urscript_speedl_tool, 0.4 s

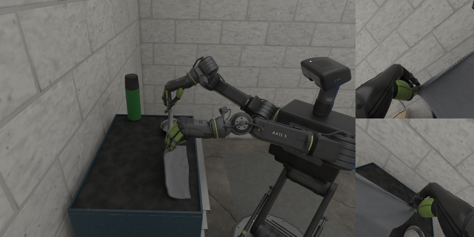R -24 436 875, -23 97 0, -97 -23 1, 0, tips 11 45 124, 23 51 126, 6 53 127, -13 47 122, -28 49 109. L -13 436 613, -64 77 1, 77 64 0, 0, tips 15 -39 125, 22 -54 127, 1 -50 127, -13 -47 122, -28 -49 109. Camera 673, 1 49 87, 100 -2 0

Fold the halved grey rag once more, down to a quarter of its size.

speedl(in_tool([-0.008, 0.055, 0.082, -0.05, -0.01, 0.00]), a=5) # right
rq_move(255) # right
set_thumb([0.000, 0.000, 0.000]) # right
set_index([0.000, 0.000, 0.000]) # right
set_middle([0.000, 0.000, 0.000]) # right
set_ring([0.000, 0.000, 0.000]) # right
set_little([0.000, 0.000, 0.000]) # right
speedl(in_tool([0.006, -0.010, 0.096, 0.28, -0.01, 0.01]), a=5) # left
rq_move(255) # left
set_thumb([0.000, 0.000, 0.000]) # left
set_index([0.000, 0.000, 0.000]) # left
set_middle([0.000, 0.000, 0.000]) # left
set_ring([0.000, 0.000, 0.000]) # left
set_little([0.000, 0.000, 0.000]) # left
